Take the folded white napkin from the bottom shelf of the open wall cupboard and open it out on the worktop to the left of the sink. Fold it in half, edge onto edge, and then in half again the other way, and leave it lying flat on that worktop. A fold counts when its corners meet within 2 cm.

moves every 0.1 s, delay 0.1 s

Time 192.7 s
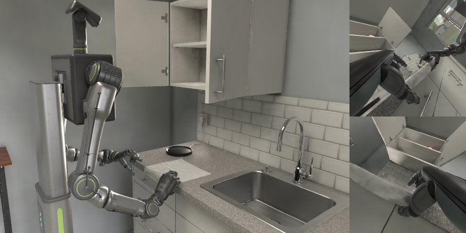C511 R499654588550534580519406529051t518509648i518602649m507552588r488548578l475547571e410616504 L444651637576553462458584533068t518504648i518388650m507449589r488452579l474454571e335618620

R490494493 L511507498t500490500i500510500
R488493492 L511507498t500489500i500510500
R488491492 L511507498t500489500i500511500
R489489492 L511507498t500490500i500504500
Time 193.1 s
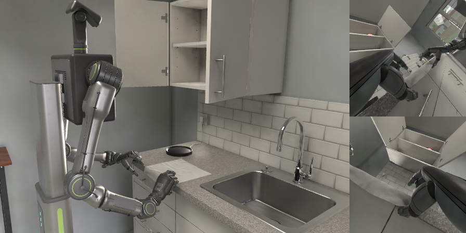C511 R496652586550534580519406529051t518508648i518602649m507552588r488548578l475547571e407615502 L448654637576553462458584533048t518491648i518401649m507449589r488452579l474454571e338619620

R490487493 L512505498t500497500i500504500
R491486494 L513504498t500497500i500503500
R492486495 L513504499t500502500i500501500
R493486496 L512503499t500496500i500504500m500500499r500500499l501500499
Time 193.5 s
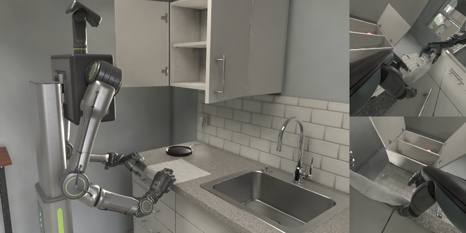C511 R493648584550534580519406529051t518508648i518602649m507552588r488548578l475547571e402613499 L452656636576553462458585533039t518484648i518407649m507449589r488452579l474454571e342620621

R495486497 L509502499t500499500i500501500m500499500r499500500
R497486498 Li500502500r499500500
Lt500499500i500499500r500500501
R499494499
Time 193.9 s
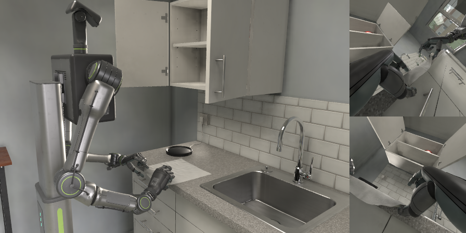C511 R491644583550534580519406529051t518508648i518602649m507552588r488548578l475547571e399612498 L455656636576553462458584533037t518483648i518408649m507448588r488452578l475454571e345620622

hold
hold
hold
hold
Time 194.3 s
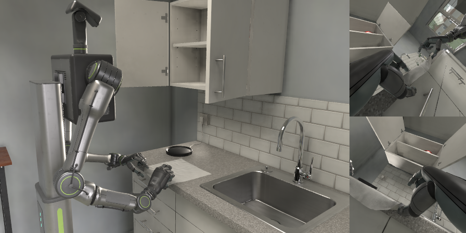C511 R491643582550534580519406529051t518508648i518602649m507552588r488548578l475547571e398611497 L455656636576553462458584533036t518482648i518408649m507448589r488452579l475454571e345620621

hold
R499504499t500503500 L505500497503502498500
R498507498t500506500i500496500 L511499495506503496500
R498509498t500506500 L516498494
R499507498t500505500i500496500 L516497495503502498500
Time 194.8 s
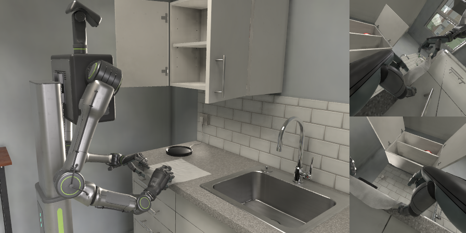C511 R491644582550534580518406529048t518511648i518602649m507552588r488548578l475547571e399611497 L457657635577552463460584536036t518482648i518408649m507448589r488452579l475454571e347620622

R499505499t500504500i500496500 L511496496
R499504498t500504500i500496500 L504495497
R498504499t500504500i500495500 L498495497
R498504498t500504500i500495500 L495494497
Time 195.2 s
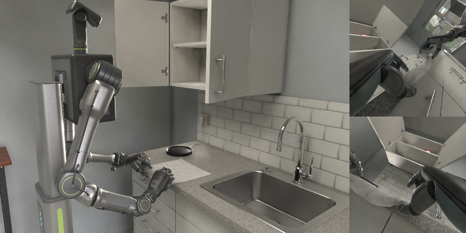C511 R491646582550534580518406528040t518517648i518596649m507552588r488548578l475547571e399612498 L461656634577552463461584538037t518482648i518408649m507448589r488452579l475454571e351620621

R498504498t500504500i500495500 L493494496t499498500
R499504498t500504500i500494500 L492494495
R499504498t500504500i500494500 L491494495
R499504499t500504500i500494500 L491493495
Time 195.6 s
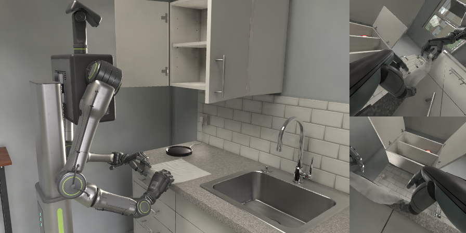C511 R491648581550534580518406528031t518522648i518589649m507552588r488548578l475547571e400612498 L459654632577552463462584538036t518481648i518408649m507448589r488452579l475454571e349620619

R499503499t500504500i500494500 L490490495
R499503499t500504500i500494500 L490488496
Rt500504500i500494500 L492487497
Rt500504500i500494500 L494487498
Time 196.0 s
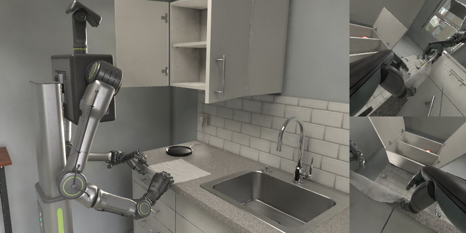C511 R491649581550534580518406528023t518526648i518583650m507552588r488548578l475547571e400612498 L457651631577552463461584538036t518481648i518408649m507448589r488452579l475454571e347619616

Rt500505500i500494500 L496486499
Rt500505500i500494500 L499487500
Rt500505500i500493500 L502489502
Rt500505500i500493500 L505493504
